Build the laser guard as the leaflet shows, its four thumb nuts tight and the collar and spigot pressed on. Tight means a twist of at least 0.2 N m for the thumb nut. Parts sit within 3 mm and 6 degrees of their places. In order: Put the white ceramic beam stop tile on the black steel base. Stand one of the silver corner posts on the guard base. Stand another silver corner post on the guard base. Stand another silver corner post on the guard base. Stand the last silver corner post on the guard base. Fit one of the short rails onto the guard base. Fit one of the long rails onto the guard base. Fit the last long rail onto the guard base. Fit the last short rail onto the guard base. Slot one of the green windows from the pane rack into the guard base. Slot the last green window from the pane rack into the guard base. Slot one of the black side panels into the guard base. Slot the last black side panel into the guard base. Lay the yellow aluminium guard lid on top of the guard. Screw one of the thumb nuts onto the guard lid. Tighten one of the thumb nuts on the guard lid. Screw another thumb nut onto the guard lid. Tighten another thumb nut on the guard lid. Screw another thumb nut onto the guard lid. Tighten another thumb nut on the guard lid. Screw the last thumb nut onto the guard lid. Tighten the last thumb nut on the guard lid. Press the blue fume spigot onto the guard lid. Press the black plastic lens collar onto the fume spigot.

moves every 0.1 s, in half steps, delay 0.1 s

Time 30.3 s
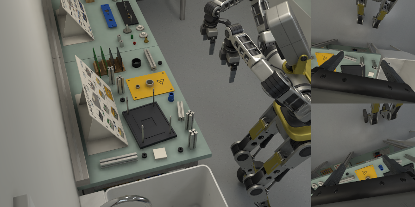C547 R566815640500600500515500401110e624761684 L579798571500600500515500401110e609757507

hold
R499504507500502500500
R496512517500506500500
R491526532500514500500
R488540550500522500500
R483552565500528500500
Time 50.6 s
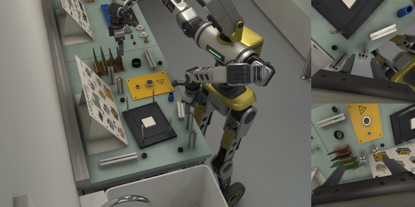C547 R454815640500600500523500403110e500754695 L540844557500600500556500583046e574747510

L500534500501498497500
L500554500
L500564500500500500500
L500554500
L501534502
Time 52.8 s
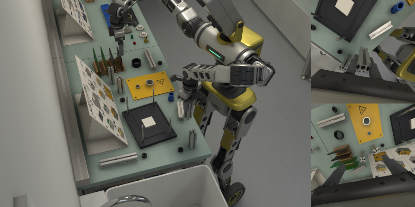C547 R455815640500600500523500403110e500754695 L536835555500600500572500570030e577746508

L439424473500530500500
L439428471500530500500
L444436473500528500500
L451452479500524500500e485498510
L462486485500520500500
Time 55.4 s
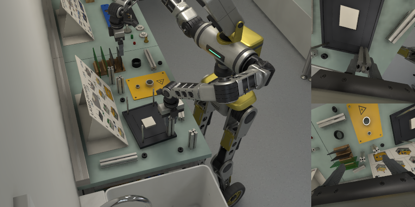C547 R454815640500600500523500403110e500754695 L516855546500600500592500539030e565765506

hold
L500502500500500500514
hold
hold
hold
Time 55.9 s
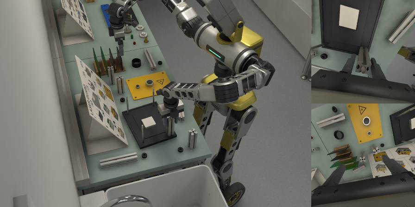C547 R454815640500600500523500403110e500754695 L516856546500600500592500539044e565765506

L500496500
L500482500
L500464500
L500434500
L504412499
L515414490500498500500
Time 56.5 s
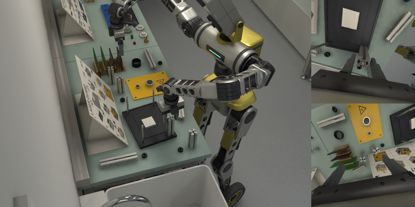C547 R454815640500600500523500403110e500754695 L516848546500600500592500539044e567761506

L530434479500496500500
L553462461500496500500e566474471
L574484447500496500500e583484460
L584498441502494499500e592496456
L582506441501494497500
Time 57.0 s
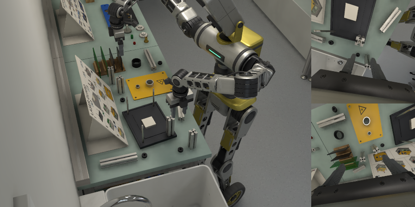C547 R454815640501600500523500403110e500754695 L527833539499600500591501542044e583753500

L562528456499496498500
L538548472499496498500
L518552486
L507542495500498500500
L502524499
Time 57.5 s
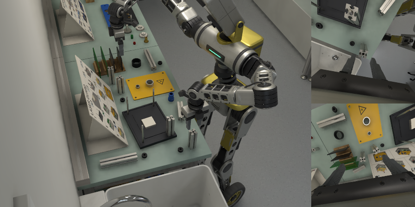C547 R454815640500600500523500403110e500754695 L541841529500600501589500545044e597758492

hold
hold
hold
L498516501
L498534501497500499500
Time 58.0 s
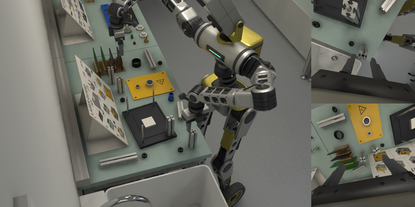C547 R455815640500600500523500403110e500754695 L541844528500600500589500546044e596759492

L500554500e478534494
L500562500e482548488
L500554500e488544487
L500534500e494530491
L500516500
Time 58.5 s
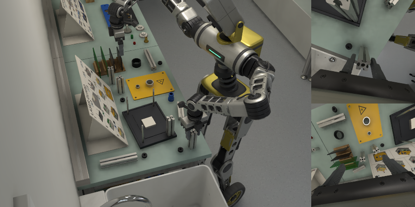C547 R454815640500600500523500403110e500754695 L541858529500600500589500546044e591768490

hold
hold
L500500500500500500460
L500500500500500500460
L500500500500500500465
hold
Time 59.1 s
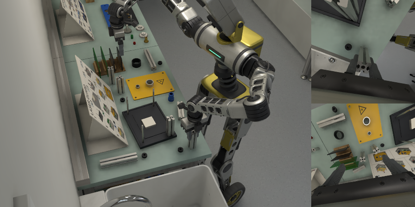C547 R455815640500600500523500403110e500754695 L541859528500600499589500546030e591770489

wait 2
L500484500
L498466501
L484440502500502500500
L465420503500504500500
L441418504
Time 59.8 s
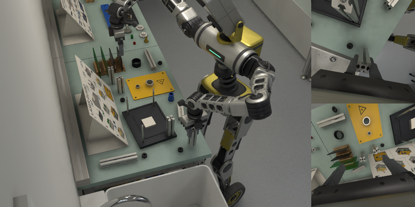C547 R455815640500600500523500403110e500754695 L540852529500600500589500545030e592767490

L422426505500502500500
L410434508500504500500e442474534
L408438507e438476540
L406440507498504501500
L406440507
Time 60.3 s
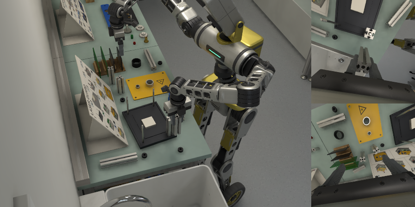C547 R454815640500600500523500403110e500754695 L520833530501600500590499543030e581759497

L408442507500504500500
L408442507
L408448507499502503500
L413458505499502503500
L431486504
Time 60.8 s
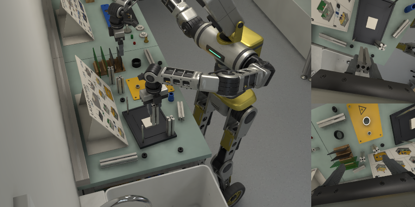C547 R454815640500600500523500403110e500754695 L495817532501600499592499540030e563759511

L451514502498502501500
L476530499
L491532499
L499522498
hold
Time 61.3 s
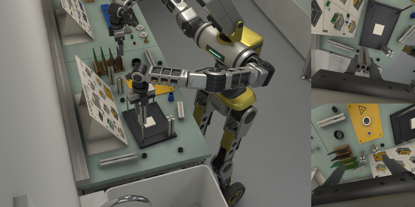C547 R454815640500600500523500403110e500754695 L484820533501600499592500539030e554764519

hold
hold
L500508500503500501500
L500518500
L500528500
L500534500
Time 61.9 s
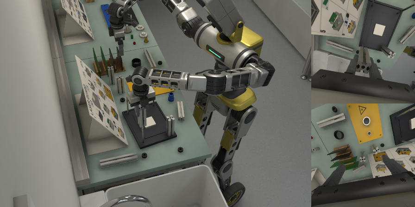C547 R454815640500600500523500403110e500754695 L484823533500600500592500539030e554765518

L500552500
L500570500
L500582500
L500584500e491534499
L500580500
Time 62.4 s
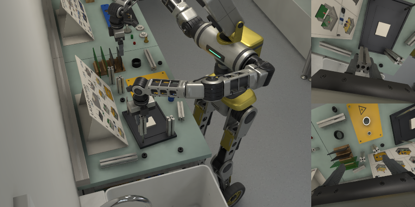C547 R454815640500600500523500403110e500754695 L484841533500600500592500539030e552774517

L501568502
L501548502
L500528500
hold
L500502500
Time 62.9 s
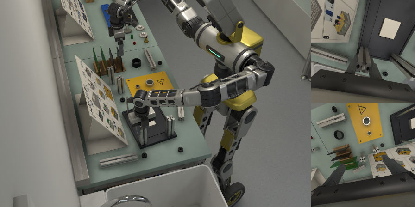C547 R454815640500600500523500403110e500754695 L484855533500600500592500539030e551780517

hold
hold
R492510501500500500494 L500502500500500500514
R483522500500502500476 L500498500
R468540500 L500486500
R455554501500504500479 L500464500
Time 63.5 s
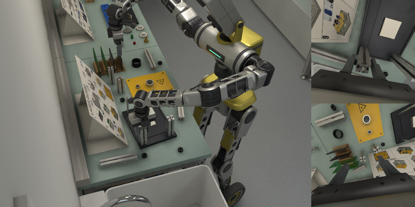C547 R452818640500600500522500402086e499755694 L484855533500600500592500539044e551780517

R448566504500506500500 L500436500500502500500
R449574503501506502482 L502414499500504500500
R464578502499504503500 L512416493500512500500
R480574499499504503500 L527436483500518500500
R494556500 L550468469502524499500
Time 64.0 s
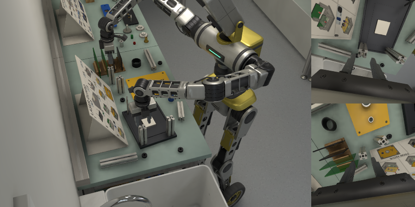C547 R441837640500600500518500402047e491759688 L486837532500600500594500533044e554771515

R498536501 L571494457502528499500
R500518500 L583508449502530499500
R500506500500500500500 L584510451500530500500e576488442
L565508463500524500500
R500498500 L544506476499514498500
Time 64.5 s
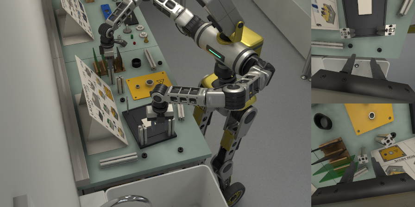C547 R440844640500600500517500401047e489762686 L505836520499600500600501508044e571767500

L519504488499506498500
L505502496
hold
hold
R500516500
R500534500
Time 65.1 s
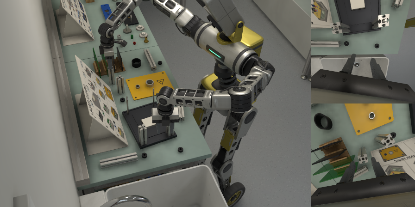C547 R440844640500600500517500401047e489761686 L509836518500600500600500503044e576766497

R500554500
R500564500
R500554500
R500536500
R500516500
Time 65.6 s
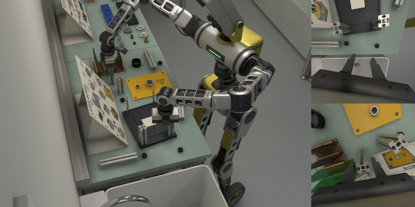C547 R440857640500600500517500401047e485765683 L509836518500600500600500503044e576766497

hold
hold
R500500500500500500460
R500500500500500500460
R500500500500500500468
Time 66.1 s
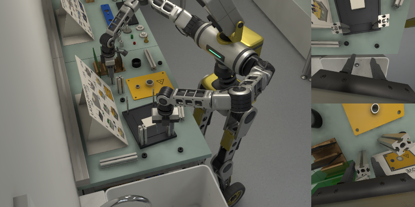C547 R440859640500600500517500401032e485766683 L509836518500600500600500503044e576766497

hold
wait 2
R500484500
R500466500500502500500
R501438497500514500500
R505416496500528500500
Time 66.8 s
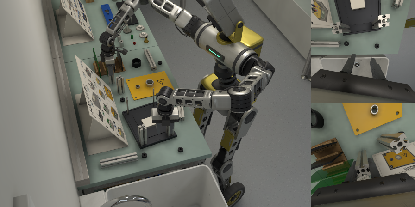C547 R440856641500600500517500401030e486765684 L509836518500600500600500503044e576766497

R511402489500534500500
R521402483500536500500
R532406472500538500500
R545416462500538500500
R559434453499538498500
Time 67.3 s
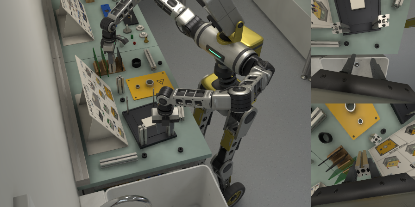C547 R444832637499600500486500401030e492755687 L509836518500600500600500503044e576766497

R568450445499536498500
R572460439500536500500e522446468
R575462435500538500500
R577466435499538498500e517460467
R575466435499538498500e504482477
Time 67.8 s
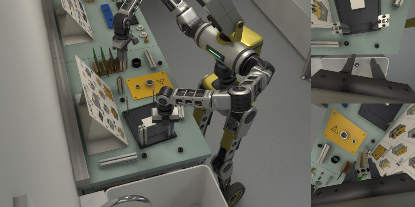C547 R462818622499600500454500411030e499741680 L509836518500600500600500503044e576766497

R574466436499538498500e493496481
R575466435500538500500e487498477
R575468435500536500500e485496469
R575474435499536498500e484494461
R571492439497536499500e483496457
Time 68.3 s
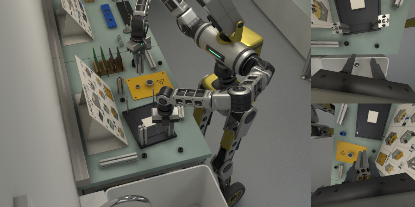C547 R482809605499600501426500432030e498738673 L509836518500600500600500503044e576766497

R561514448498532501500e480502454
R543542463499530498500e471516460
R525562477499528498500e463530467
R511560489497520499500e465536482
R503542497498510501500e471532492
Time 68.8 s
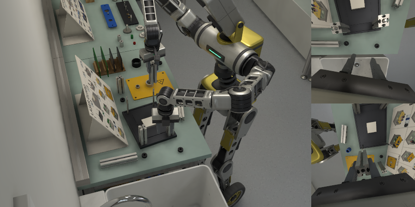C547 R496816593500600501410500457030e491740662 L509836518500600500600500503044e576767497

R500520500e484520498
R500506500500502500500
hold
hold
R500508500
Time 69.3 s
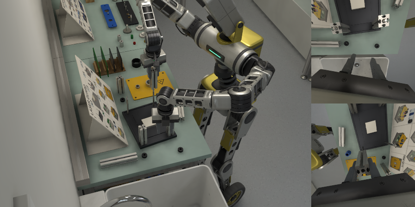C547 R497822593500600500408500461030e487745661 L509836518500600500600500503044e576766497

R500518500
R500526500
R500532500
R500552500
R500572500499500498500
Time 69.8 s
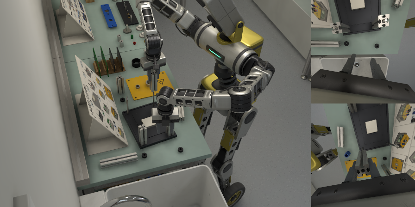C547 R497827593500600500408500461030e486746659 L509836518500600500600500503044e576766497

R500582500
R500584500e474536467
R500578500e470550473
R500570500e473552481
R500548500
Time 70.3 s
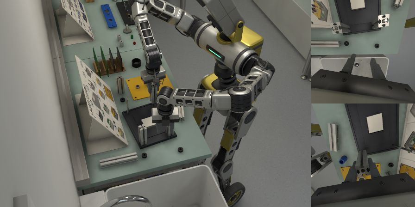C547 R497848593501600500408501461030e480754651 L509836518500600500600500503044e576766497

R500526500
R500510500
hold
hold
R500502500500500500514
